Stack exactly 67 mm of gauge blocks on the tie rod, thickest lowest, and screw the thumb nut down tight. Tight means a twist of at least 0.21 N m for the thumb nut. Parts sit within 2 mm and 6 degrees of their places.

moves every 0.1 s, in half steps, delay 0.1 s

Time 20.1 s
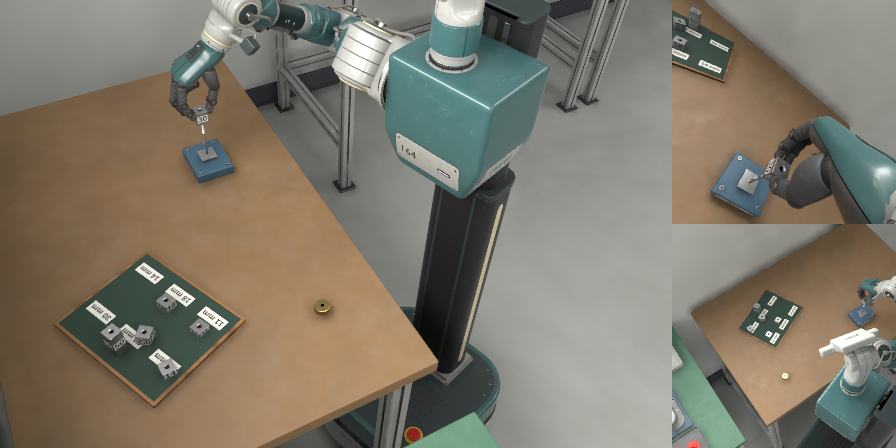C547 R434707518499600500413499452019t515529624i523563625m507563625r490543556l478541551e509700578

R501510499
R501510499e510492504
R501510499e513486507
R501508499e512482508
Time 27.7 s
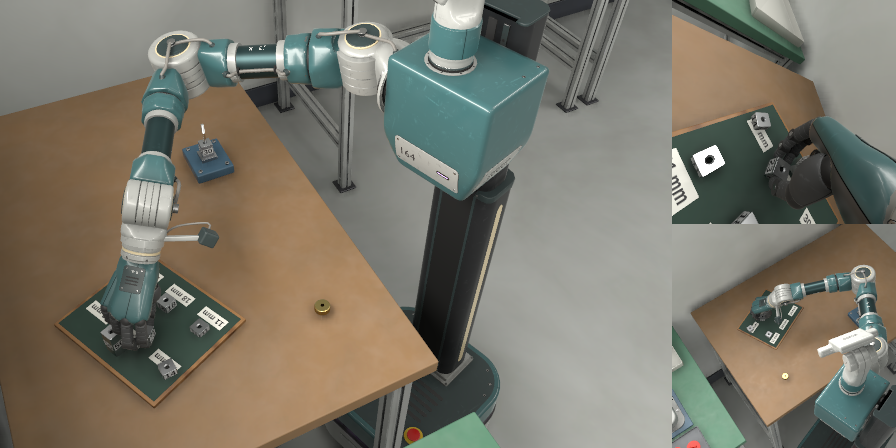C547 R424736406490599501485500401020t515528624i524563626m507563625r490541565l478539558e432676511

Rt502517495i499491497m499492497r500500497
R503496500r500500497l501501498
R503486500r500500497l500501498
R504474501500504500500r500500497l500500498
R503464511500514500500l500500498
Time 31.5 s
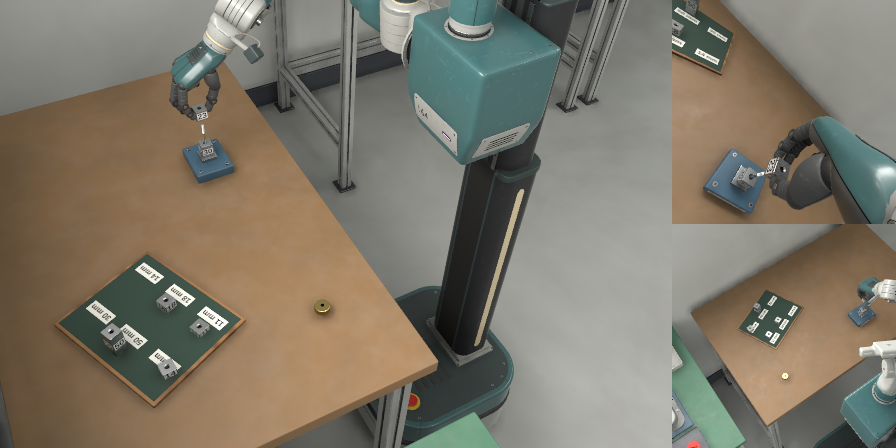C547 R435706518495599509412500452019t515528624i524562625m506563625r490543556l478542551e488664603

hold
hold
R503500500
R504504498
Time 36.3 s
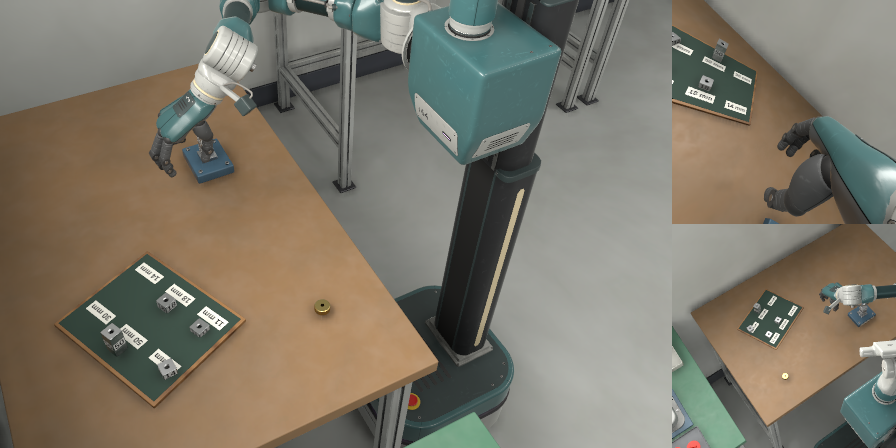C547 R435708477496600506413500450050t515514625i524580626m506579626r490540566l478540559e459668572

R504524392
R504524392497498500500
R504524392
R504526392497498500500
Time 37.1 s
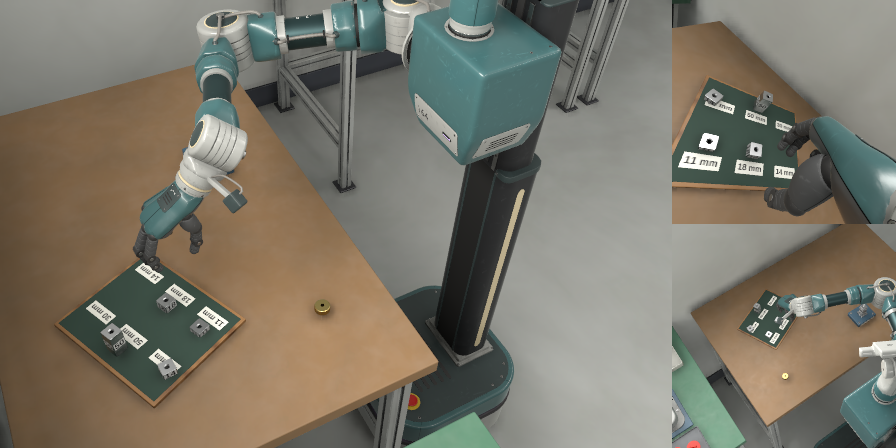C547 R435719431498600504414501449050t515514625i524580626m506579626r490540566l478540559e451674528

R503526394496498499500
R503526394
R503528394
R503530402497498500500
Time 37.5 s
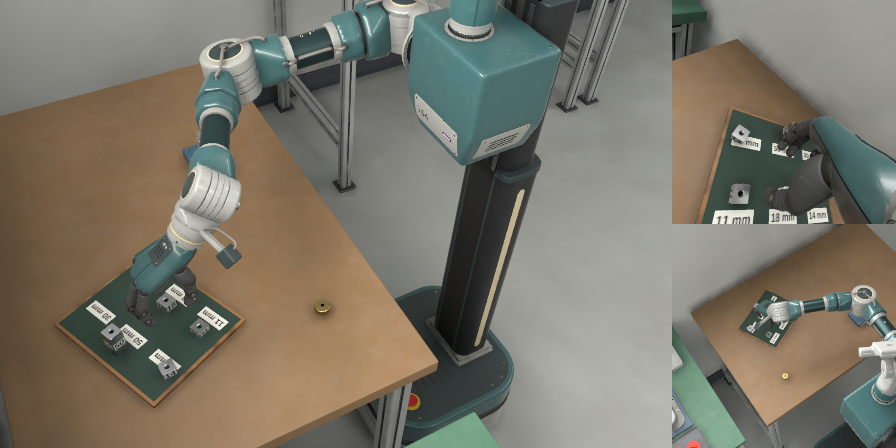C547 R436725408500600503415501448050t515514625i524580626m506579626r490540566l478540559e455676506

R502530418
R500528443
R502522469496500502500
R500512489
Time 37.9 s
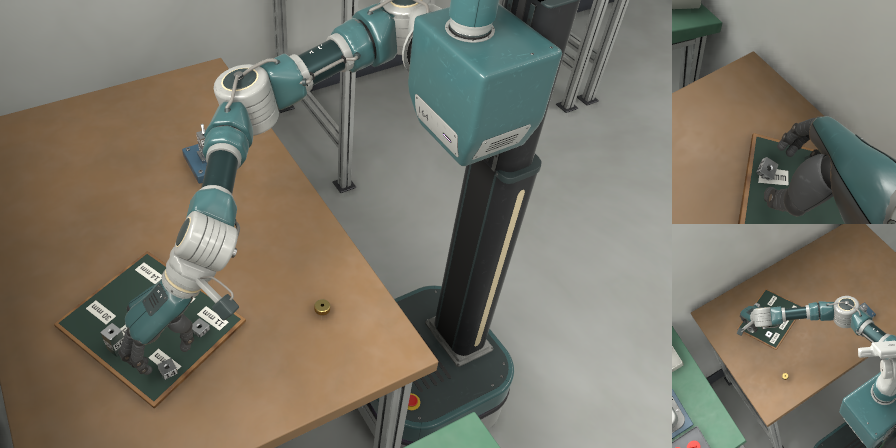C547 R436731392500600502415501447050t515514625i524580626m506579626r490540566l478540559e464678489

hold
hold
hold
hold
hold
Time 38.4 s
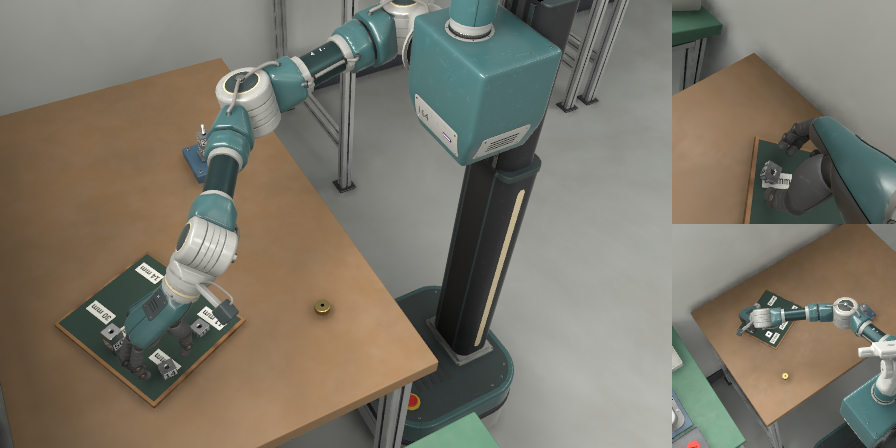C547 R436732391500600500415500447050t515514625i524580626m506579626r490540566l478540559e464679488

hold
R501498501
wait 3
R503506500500498500500t500506500i500494500m500494500
R504514501t500511500i500489500m500488500
R504520501t500512500i500487500m500487500
R504520501t500511500i500487500m500488500
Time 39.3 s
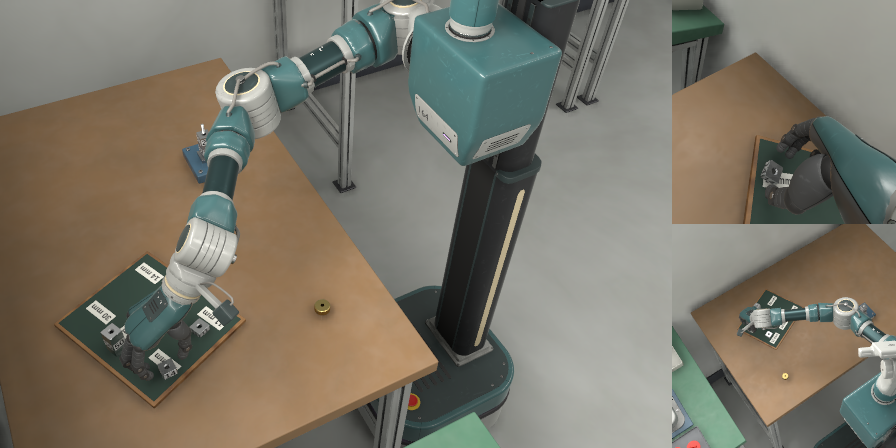C547 R436734391500600500415500447039t515519625i524574626m506573626r490540566l478540559e464680488

R503514500t500506500i500494500m500494500
R503508500t499504500i500496500m500496500
Rt500506498i499497499m500497498
Rt501512496i499494498m500494497r500500497l501500498
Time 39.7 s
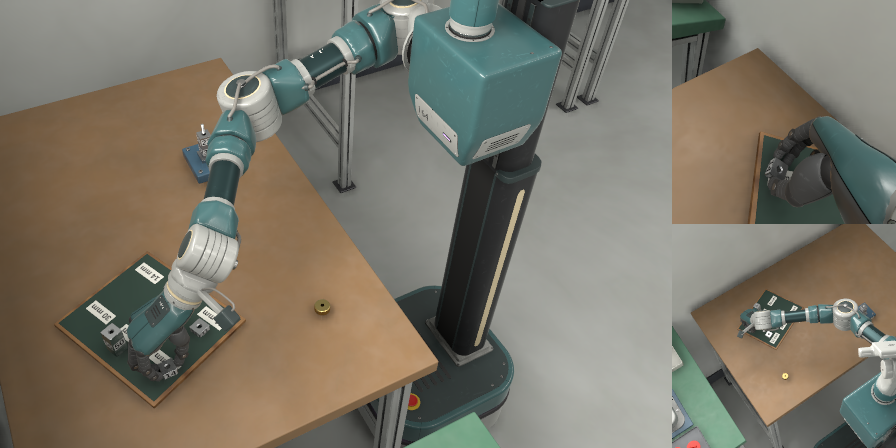C547 R436737391500600500415500447022t515527625i524564626m506564626r490540566l478540559e465681488

R503500500t502516495i499492497m500492496
Rt502516495r500500497l501500497
Rt502517495i499491497m500491497r500500497
R503496500l500500498
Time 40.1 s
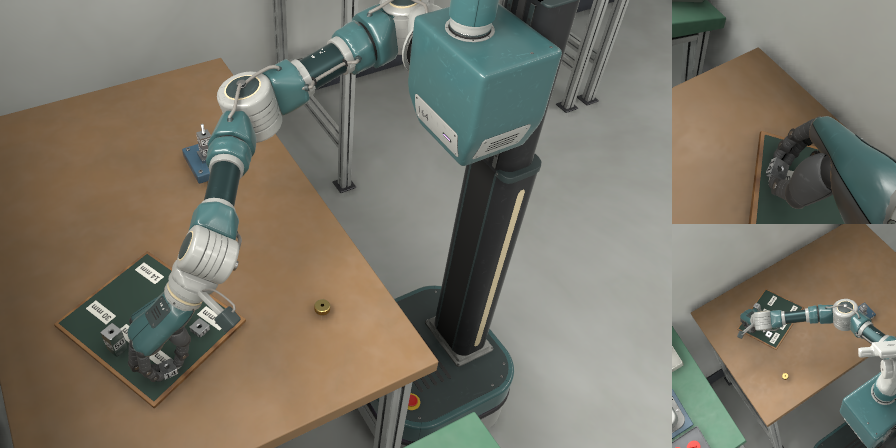C547 R436737391500600500415500447019t515529624i524563625m506563625r490540563l479540557e465682488

R503486500r500500497l500500498
R503472506
R501460531r500501497l500501498
R500456562
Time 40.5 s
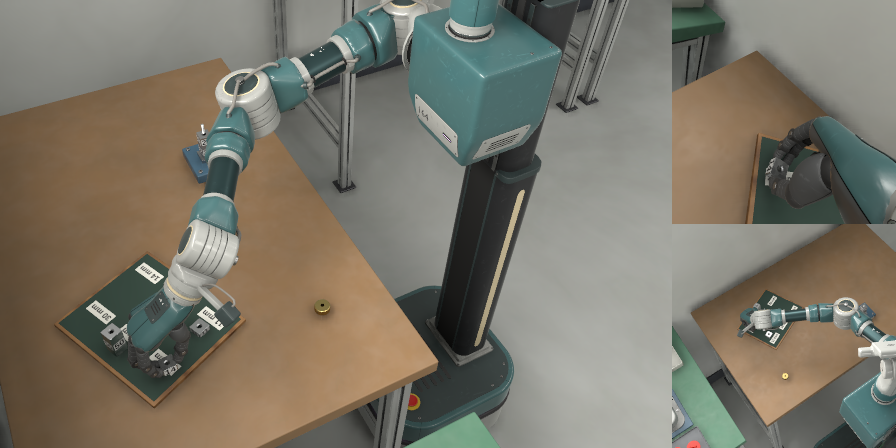C547 R436733392500600500415500447019t516528624i524563625m507562625r490540560l479540554e464680489

R500460589t502518495r500501498l500501498
R502466605e459498598
R502472610501502499500
R501476612r500501499l500501499
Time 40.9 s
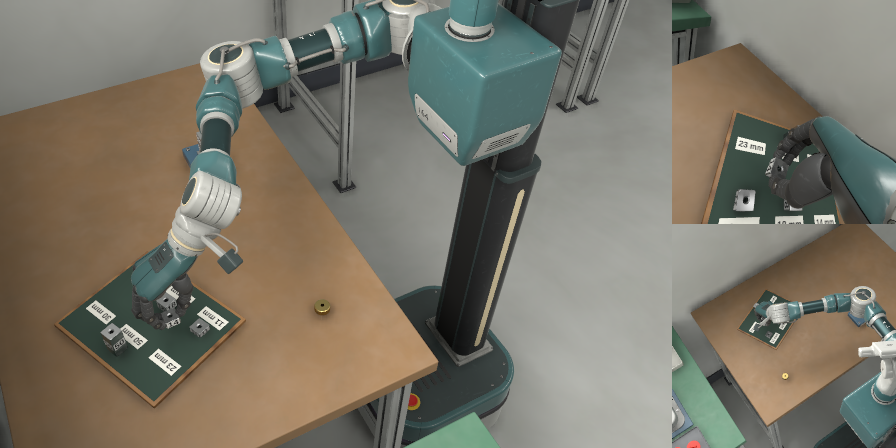C547 R436726411500600500415499447019t516529624i524563625m507562626r490541557l478541552e455677506

R502478610
R502478610501502499500
R502478610r499501499
R502478610
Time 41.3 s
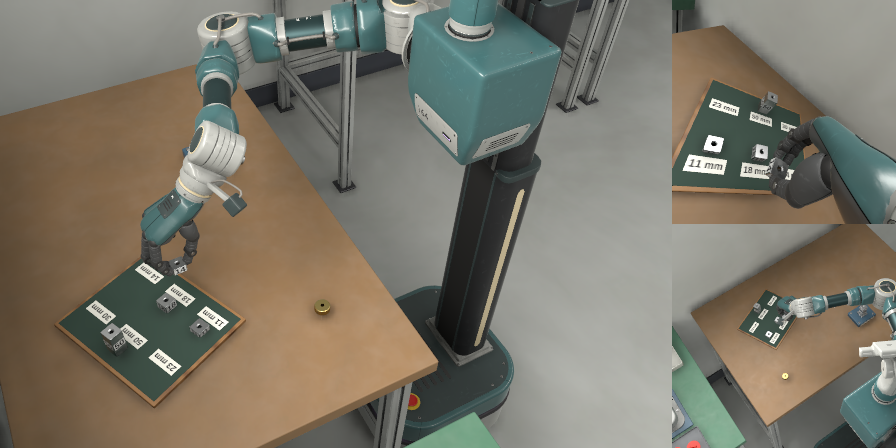C547 R435721435500600500414500448019t516529624i524563625m507562626r490542556l478542551e451676529

R502478610
R501478612501502499500
R499478610
R500478609
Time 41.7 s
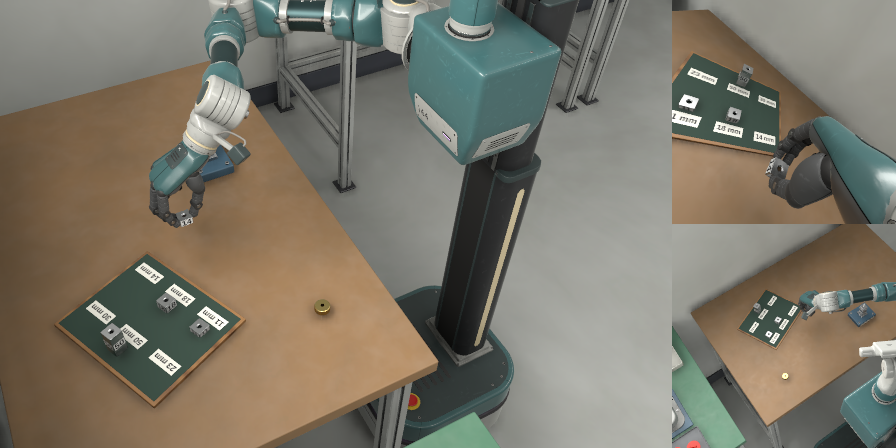C547 R435716459500600500414500449019t516529624i524563625m507562626r489542556l478542551e453673552

R502478610
R502476610
R500476609500502500500
R502478608
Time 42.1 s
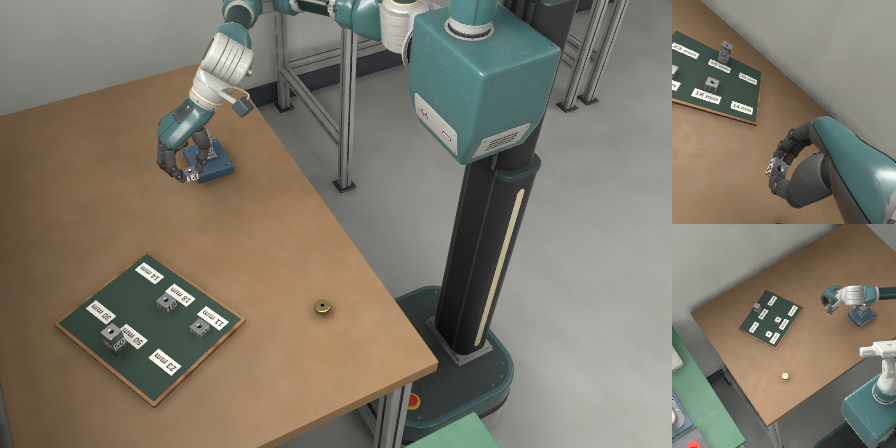C547 R435712482500600500414500449019t516529624i524563625m507562626r489542556l478542551e462670575

R503480609
R502482608
R502486602501502499500
R501492591
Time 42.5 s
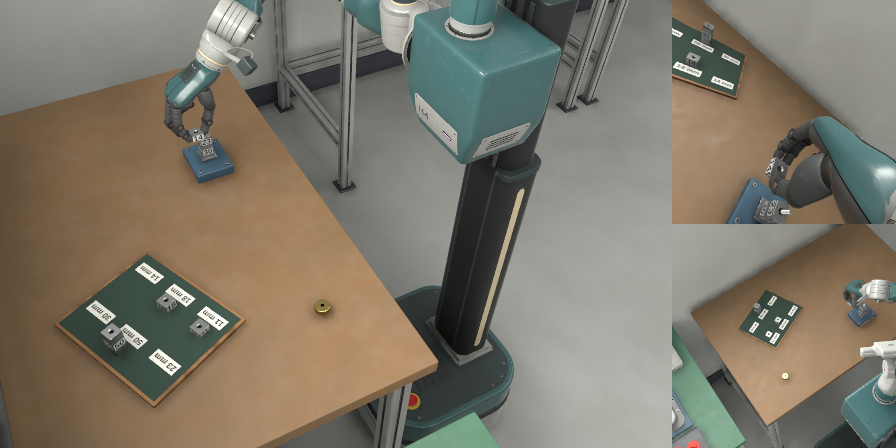C547 R434708506500600500413500450019t516529624i524563625m507562626r489542556l478542551e478667596

R501502564
R502508537
R501506514
R502500504501502501500
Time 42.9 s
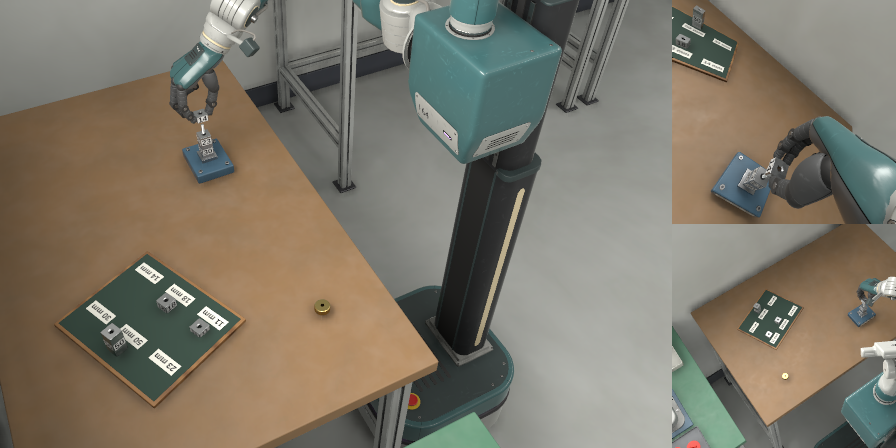C547 R434709518501600500413501450019t516529624i524563625m507562626r489542556l478542551e490664605

hold
hold
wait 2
R503500497
Rt503518495m499491496r500501500
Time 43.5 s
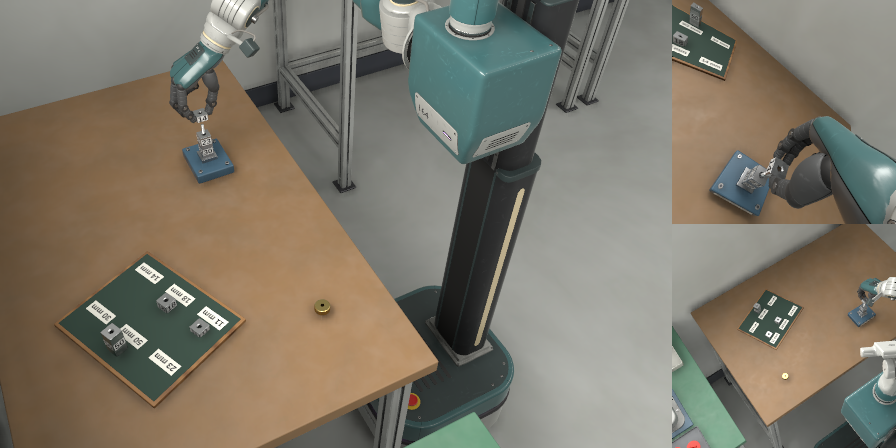C547 R434709518500600501413501451019t516529624i524563625m507562626r489542556l478542551e490664605

R503498497
R503498497
hold
hold
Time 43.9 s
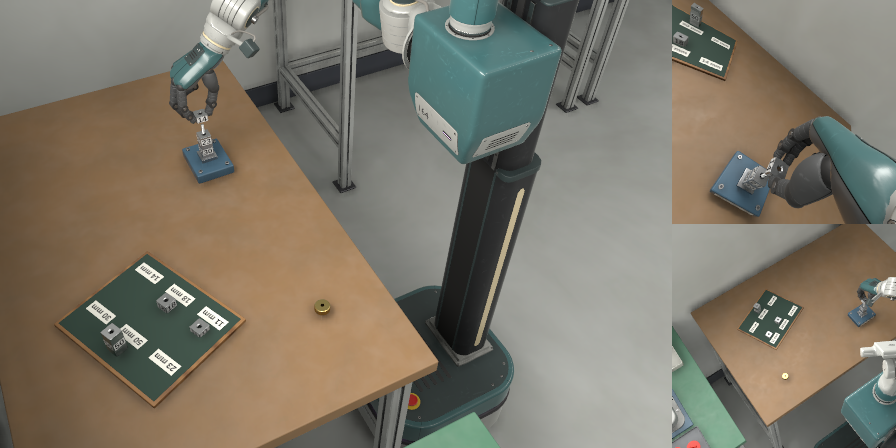C547 R434709518500600501413501451019t517528624i524563625m507562625r490543556l478542551e490664605

R503500500500498500500
R504506501500496500500
R504510501500496500500
R504510501499496501500
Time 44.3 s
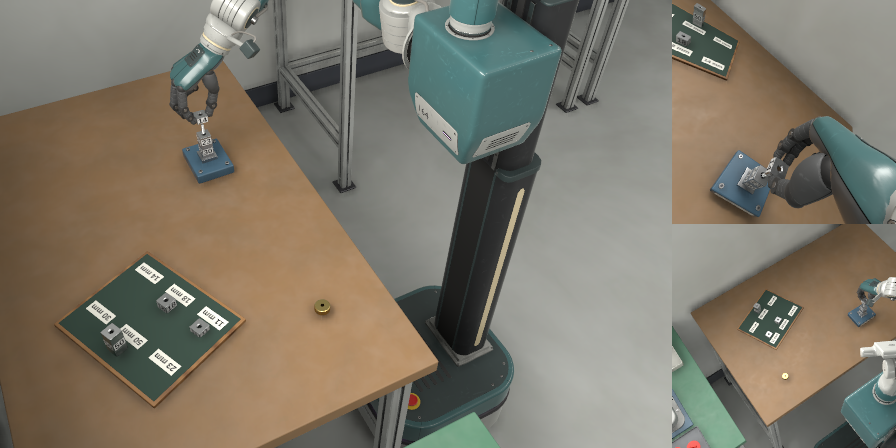C547 R434710518500600501414501450019t517528624i524563625m507562625r490543556l478542551e490664605

R503510500
R504510498
R503510497
R503508497
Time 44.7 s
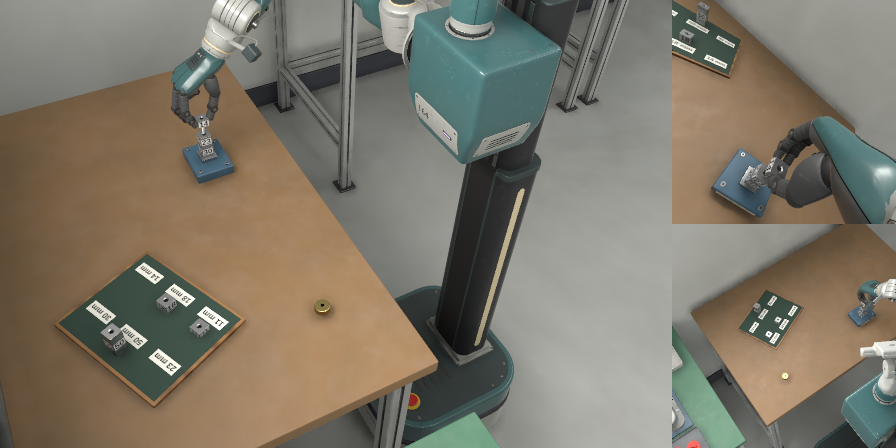C547 R434712518500600500414500448019t517528624i524563625m507562625r490543556l478542551e491664606

R503508500
R503510500
R503510500
R501508499
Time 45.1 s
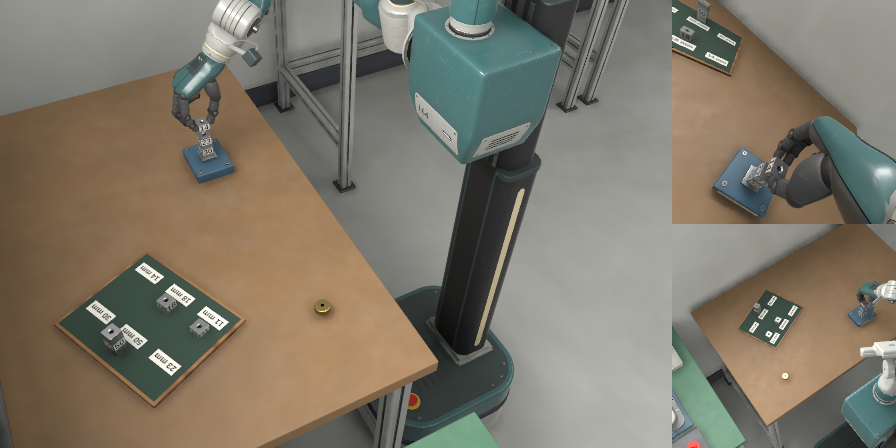C547 R434714518500600500414500448019t517528624i524563625m507562625r490543556l478542551e491665606

R501508499
R504510498
R504510498
R503510500
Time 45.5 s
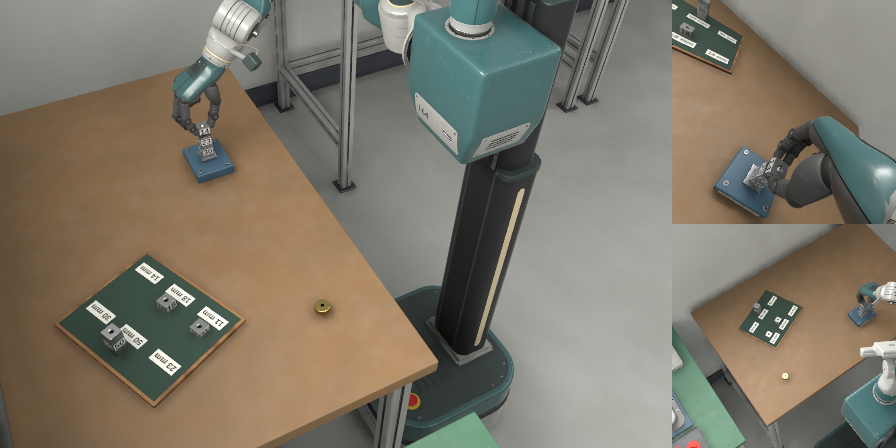C547 R434717518500600500414500448019t517528624i524563625m507562625r490543556l478542551e491665606

R503510500t501518494i498492498m499492497
R503508500
hold
hold
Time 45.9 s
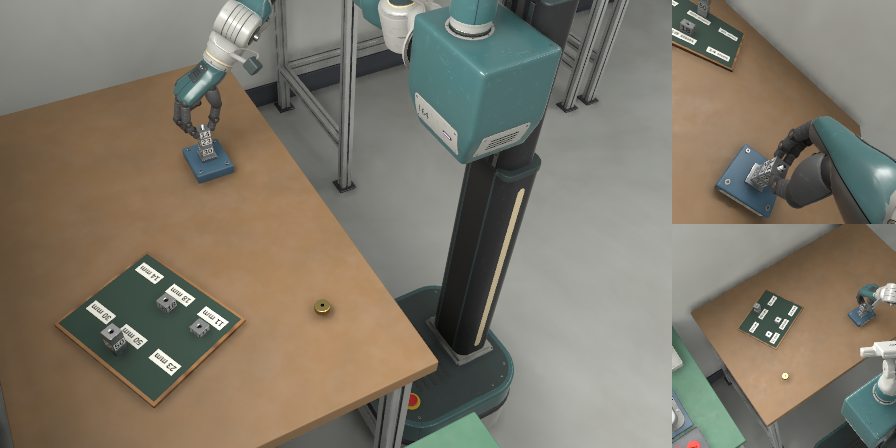C547 R434719518500600500414500448019t516529624i524563626m506562625r490543556l478542551e491665606

Rt500509498i500495499m500496499
R501500499t500499500i500499500m500499500
Ri500501500m500501500
Rt500499500i500502500m500502500
Rt500499500i500503500m500503500
R504496498t500498500i500503500m500503500
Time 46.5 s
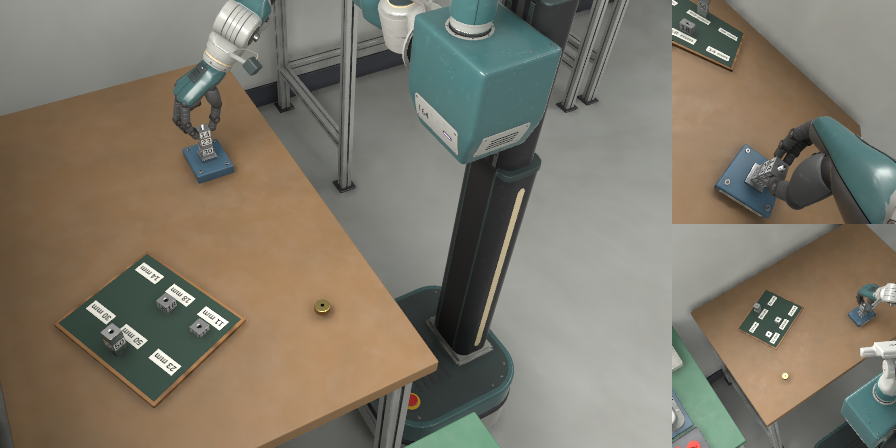C547 R434719518500600500414500448023t516526624i524565626m506564626r490543556l478542551e491665606

R504486498t500492500i500508500m500509500r500498503l501498502
R505474494t499487500i500513500m500514500r500497504l500499503
R519470474i500512500m500513500r500498507l501498505
R536472449l500499503
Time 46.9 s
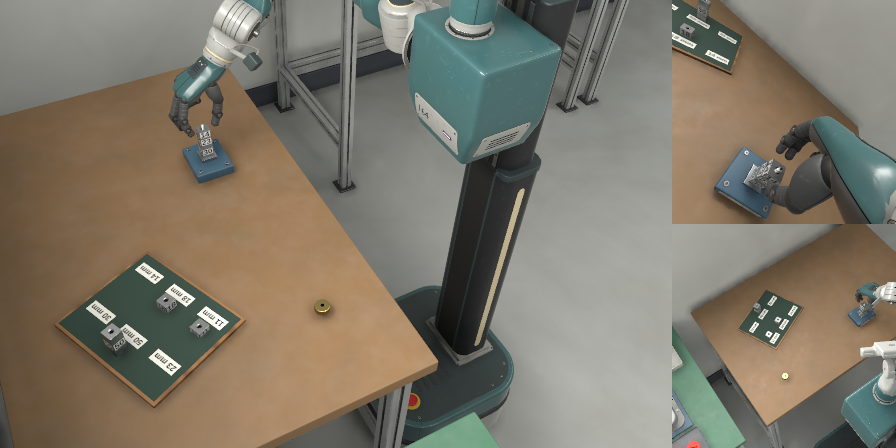C547 R435715517500600500414500449044t516517624i524576626m506576626r490540559l478541554e491665606

R549486426501500499500r500500504
R559502413l500500502
R564512407r500500502e426514435
R565516405
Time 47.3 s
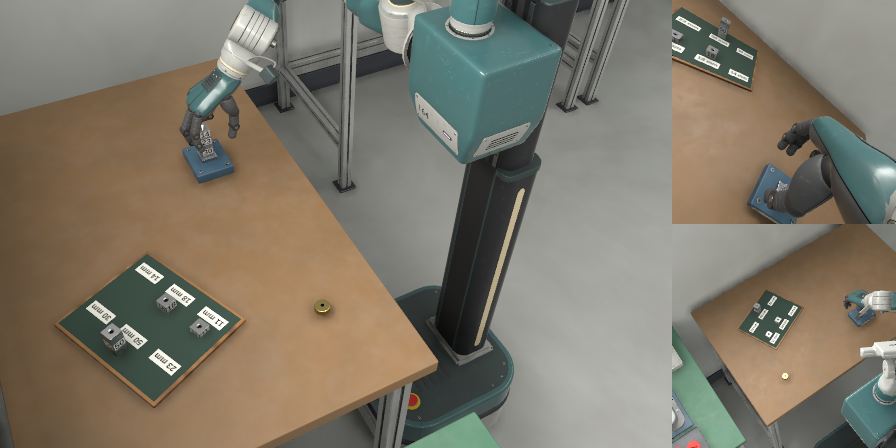C547 R445714501501600500414501448053t515513624i524581626m506581626r490540564l478540557e481668598

R564516407l501500501
R565520408r500500501l501500501
R565520408
R564518407l500500501
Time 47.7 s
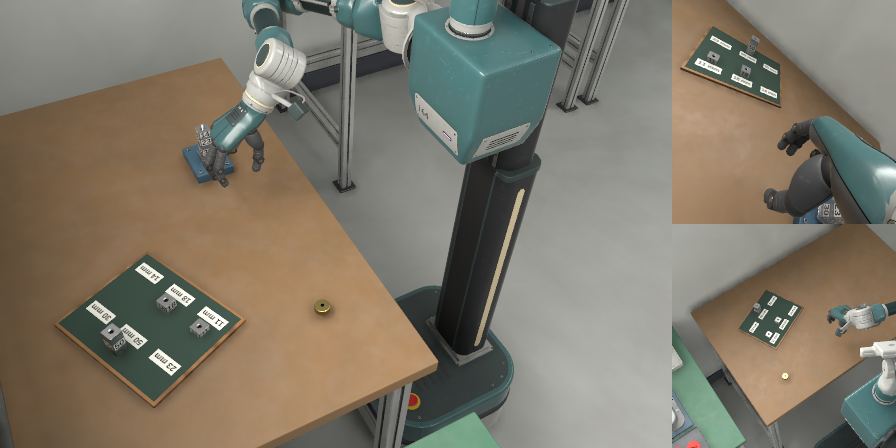C547 R459718482500600500414501448053t515513624i524581626m506581626r490540566l479540559e464672579

R564518407e452522369
R564518407
R563518408
R563518408500502500500
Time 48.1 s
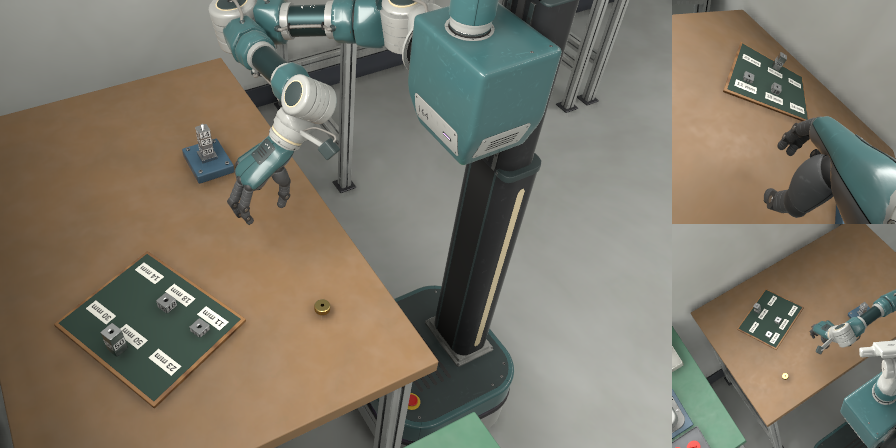C547 R472722462500600500414500448053t515513624i524581626m506581626r490540566l478539559e453678551

R565518408e497508367
R565518408e503476370
R563520408e512470378
R561522410e522474384
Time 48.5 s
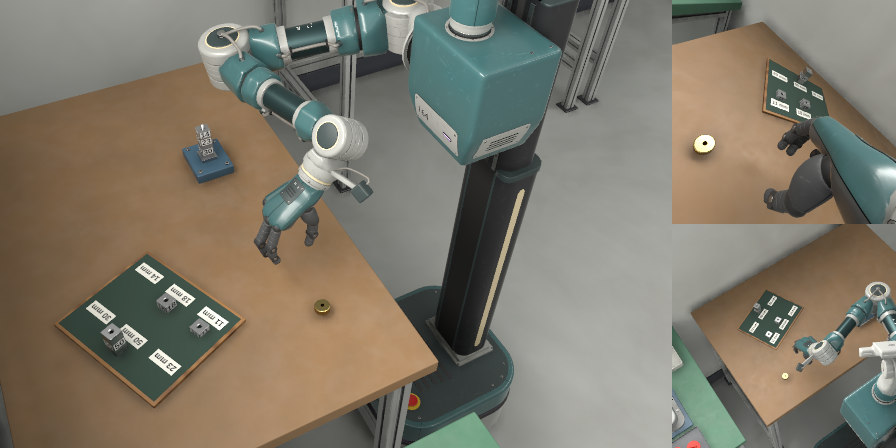C547 R485726442500600501414501449053t515513624i524581626m506581626r490540566l478539559e452678522

R560524417e529480394
R552526428e532494412
R535524450
R520520472
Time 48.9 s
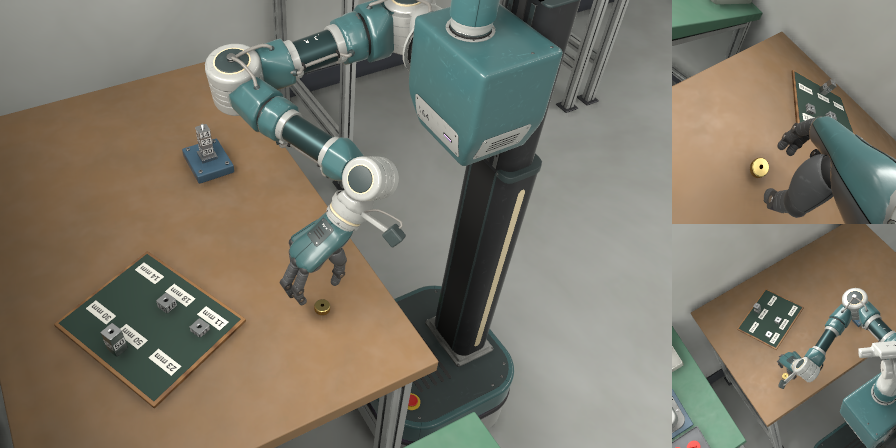C547 R496731426500600501414501449053t515513624i524581626m506581626r490540566l478539559e458675498

R509512490
hold
hold
hold
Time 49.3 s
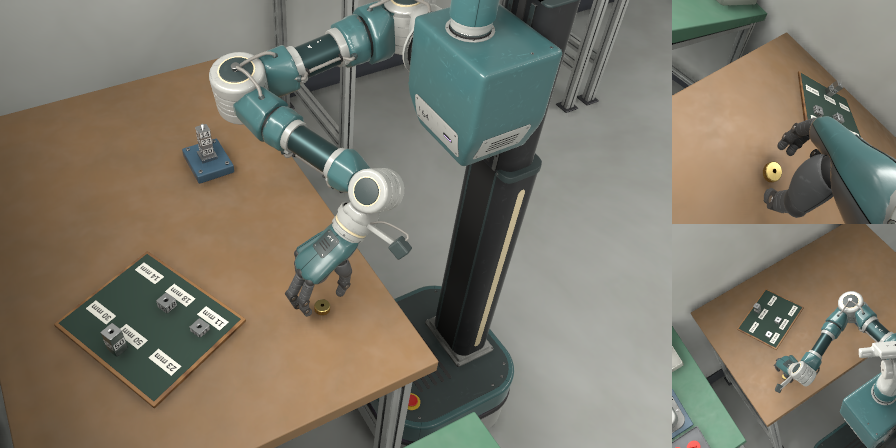C547 R497733424500600501414500449053t515513624i524581626m506581626r490540566l478539559e460676494

hold
R500508500t500506500i500494500m500494500
R500516500t500511500i500489500m500488500
R500522500t500512500i500487500m500487500
R500520500t500511500i500487500m500487500
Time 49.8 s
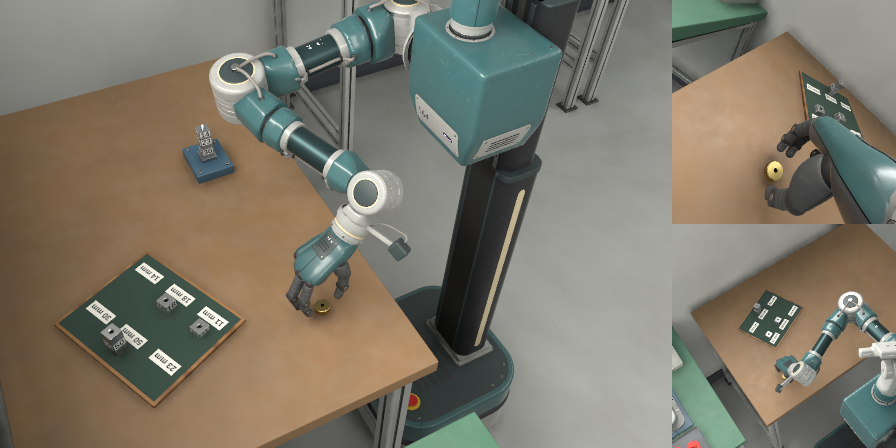C547 R497735424500600501414501449042t515518624i524575626m506575626r490540566l478539559e460677495

R501516501t500510500i500493500m500494500
R503510500t499500500i500495499m500495499
Rt500503498i499496498m500497498r500500499
Rt501510496i499493497m500495497r500500497l501500498
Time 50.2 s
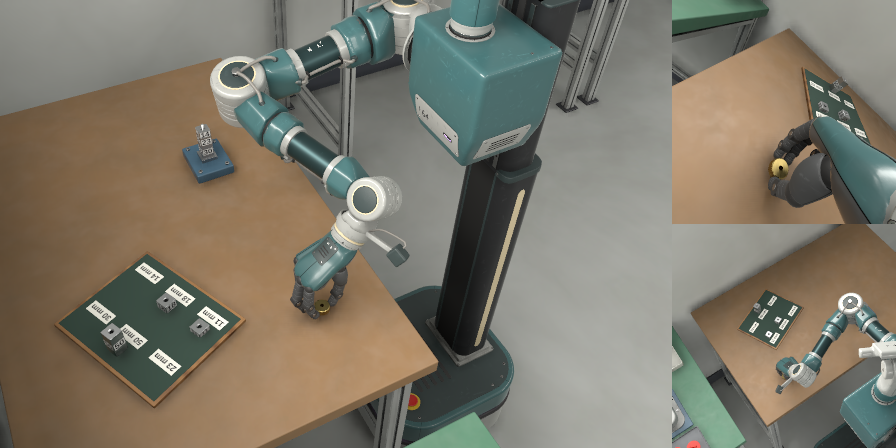C547 R497738424500600500414500449023t515526625i524564626m506564626r490540566l478539559e460679495

Rt502517495i499493498m500494497
Rr500500497l501500497
Ri498492498m500494498r500500497
R500498500m500493498r500500497l501500498
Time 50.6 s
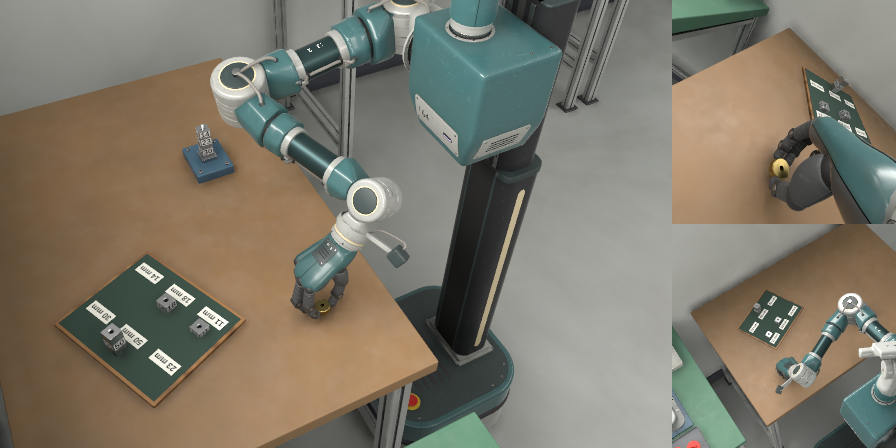C547 R497739424500600501414500449021t515527624i524563625m506563624r490540563l479540557e460679495

R500488500r500500497l500500498
R499474504
R488460525499496501500r500501497l500500498
R471454549500490500500
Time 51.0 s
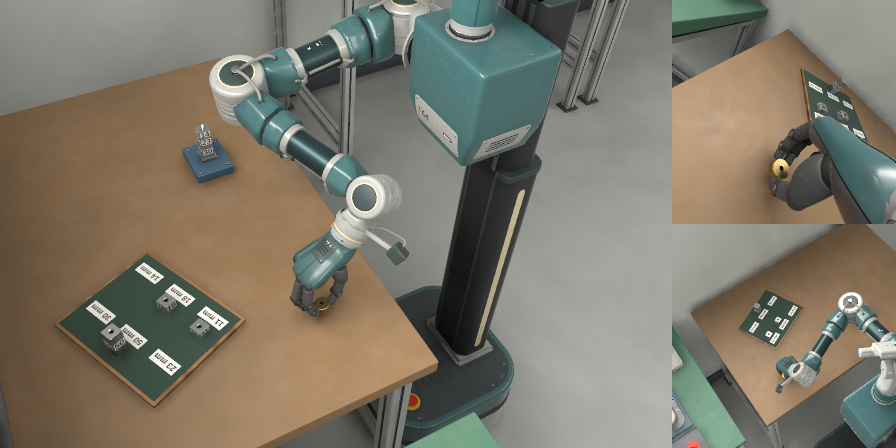C547 R497736424500600501414500449021t515527624i524563625m506563625r490540560l479540554e460677495

R455456573500490500500r500501498l500501498
R446462586500492500500e461476619
R442468590500492500500e471480629
R443474589500494500500r500501499l500501499e480476634
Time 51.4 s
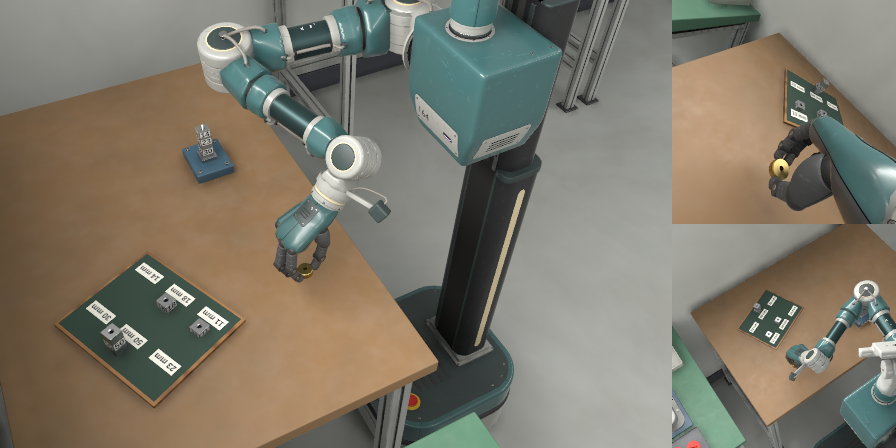C547 R488727438500600500417500444021t515527624i524563625m506563625r490541558l478540552e453671513

R443474589500494500500
R443472589500492500500
R444474590501490501500r500501499
R444474590501490501500
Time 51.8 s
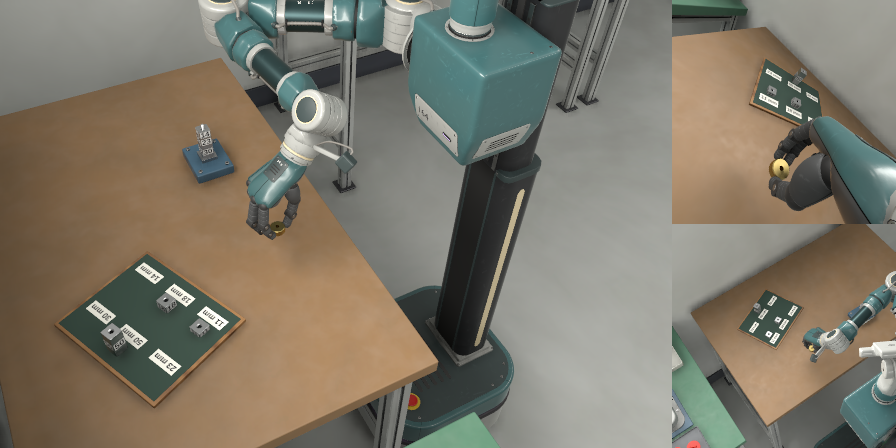C547 R475722457500600499420500439021t515527624i524563625m506563625r490542557l478541551e451666543

R443474589501492499500
R443474589501492499500
R443474589500492500500
R442474590501492501500
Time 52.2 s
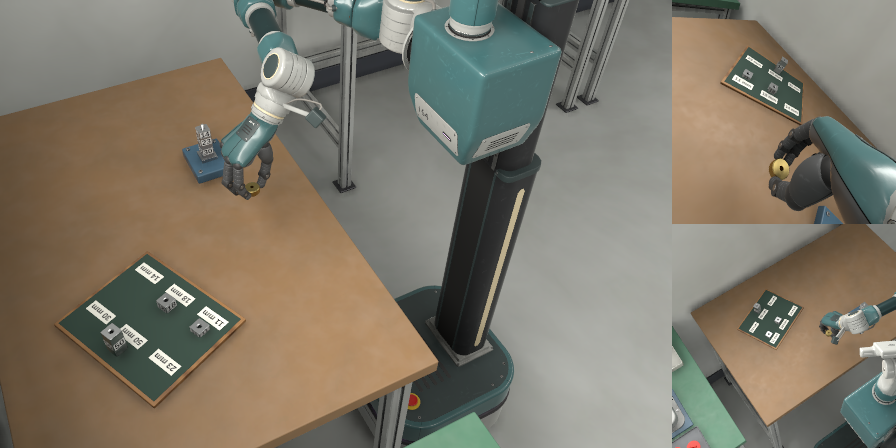C547 R462716477501600500425501434021t515527624i524563625m506563625r490542556l478541551e461663574

R442474590501492501500
R443474589500492500500
R442474590500494500500
R443476589501494501500
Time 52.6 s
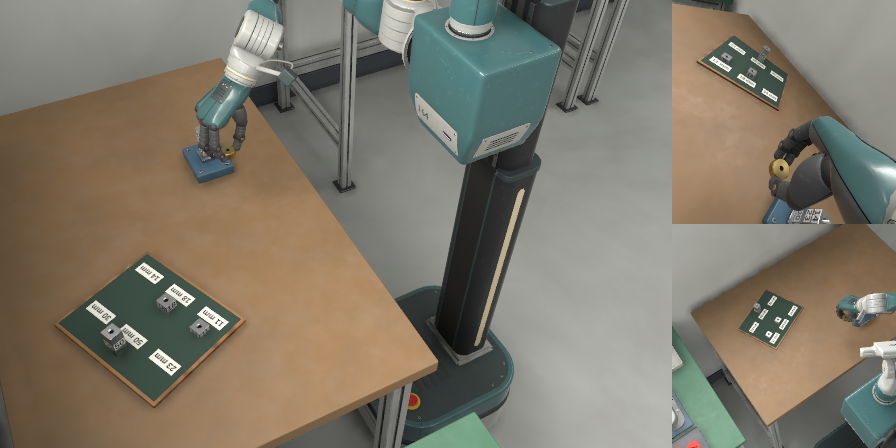C547 R449711496501600500429501430021t515527624i524563625m506563625r490542556l478541551e478663596

R447484584501492501500
R454490574500492500500
R467498554500492500500
R480504531501492501500
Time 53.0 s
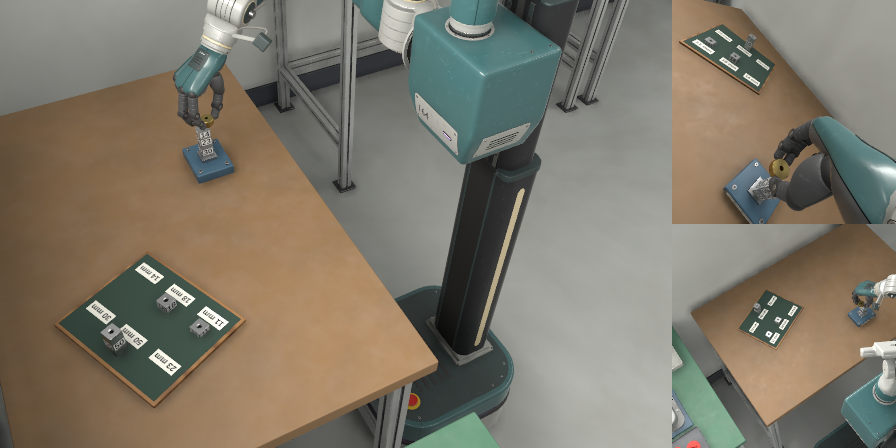C547 R437708514501600500433500426021t515527624i524563625m506563625r490542556l478541551e491664605

R492504512
hold
hold
R504500498
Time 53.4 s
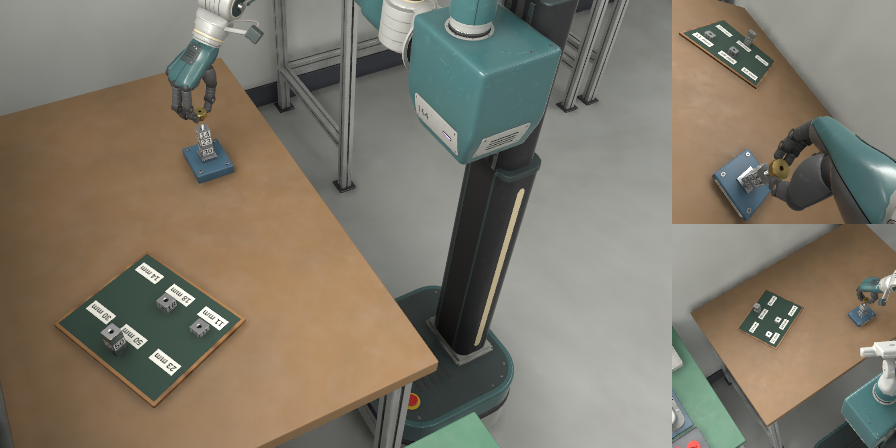C547 R434708518500600500435500424021t515527624i524563625m506563625r490542556l478541551e493665607

R506504497499500501500
R506508497
R506510497
R506510497
